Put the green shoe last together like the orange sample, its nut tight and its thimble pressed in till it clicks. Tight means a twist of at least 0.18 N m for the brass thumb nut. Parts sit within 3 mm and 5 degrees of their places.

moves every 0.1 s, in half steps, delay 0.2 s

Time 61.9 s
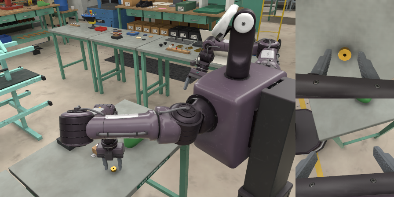C528 R562662564462587468436500577110e647595539 L459696455500600500600500494051e454593390

hold
hold
hold
hold
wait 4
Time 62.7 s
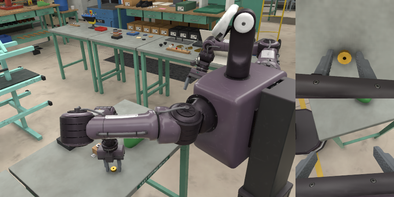C528 R562662564462587468436500577110e647595539 L459699456500600500600500494044e454594391

L502498499500500500460
L502498499500500500460
L500498500501500502460
L499500498501500502462
L501500497
hold
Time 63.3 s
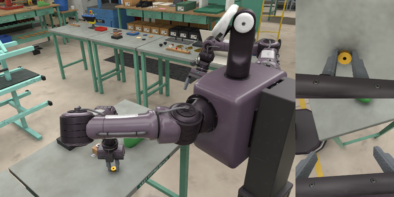C528 R562662564462587468436500577110e647595539 L459699456500600500600500494025e454594391

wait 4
L503486501
L505468509502498499500
L515442531502490499500
L526424552499484498500
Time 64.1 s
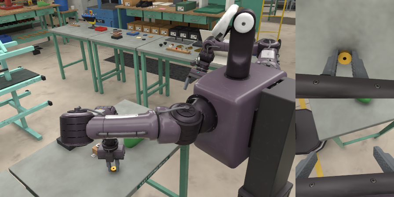C528 R562662564462587468436500577110e647595539 L459698456500600500600500494025e454594391

L536414574498476501500
L543414589498468501500e507448588
L544414593500462500500e520428595
L544416591500456500500e531424591
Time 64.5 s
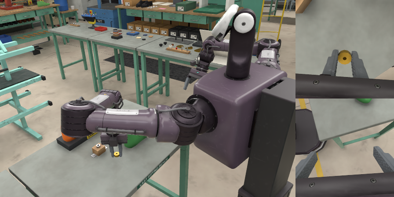C528 R562662564462587468436500577110e647595539 L463685464500600500600500503025e454589398

L545430588502452499500e539438588
L543448589502452499500e539462588
L540474588500456500500e537490591
L541492590500460500500e540506592
